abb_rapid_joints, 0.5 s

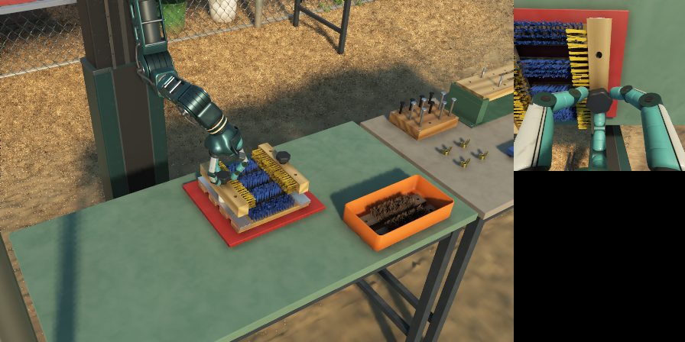R joints 6 6 97 35 -83 120, 453 24 127, 0 -1 -100, -55 -84 1, 38, tips 0 -28 152, 23 13 152, -24 14 152. Torso joints 835. Base. Camera 1438 -613 1044, -63 48 -61, 58 81 4
MoveAbsJ [5.7,6.5,96.5,34.6,-83.3,119.6], vmax, fine, tool0;
g_MoveTo 38.4;
Set_thumb [0.0,-28.5,151.5];
Set_index [23.2,13.4,151.5];
Set_middle [-23.6,13.6,152.0];
Set_torso [834.5];
Set_base [0.0,0.0,0.0];

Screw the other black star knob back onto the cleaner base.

MoveAbsJ [7.0,14.3,85.8,40.7,-105.7,87.1], vmax, fine, tool0;
g_MoveTo 33.0;
Set_thumb [0.0,-23.6,151.4];
Set_index [21.4,12.3,151.4];
Set_middle [-18.7,10.4,151.2];
